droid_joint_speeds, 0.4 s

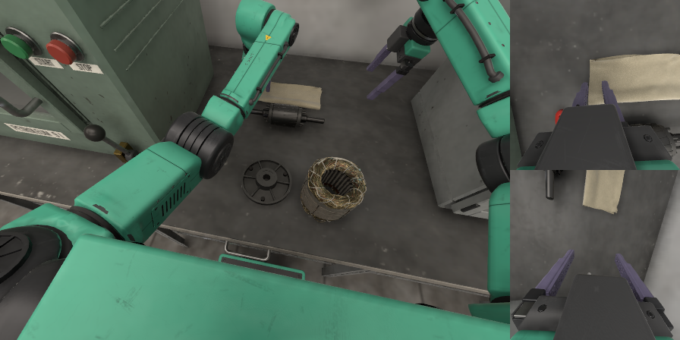R joints 85 29 -64 60 77 -91 -65, 638 -201 105, 21 19 -96, 97 4 22, 80. L joints 63 -11 -16 45 6 -90 21, 657 94 26, 31 -4 -95, 1 -100 4, 26. Torso joints 640. Camera 120 12 455, 48 10 -87, 19 -98 0

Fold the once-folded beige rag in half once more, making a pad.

[0.00, 0.00, 0.00, 0.00, 0.00, 0.00, 0.00, 0.00, 0.03, 0.01, -0.01, -0.10, 0.02, 0.07, -0.01, 0.67, 0.000]
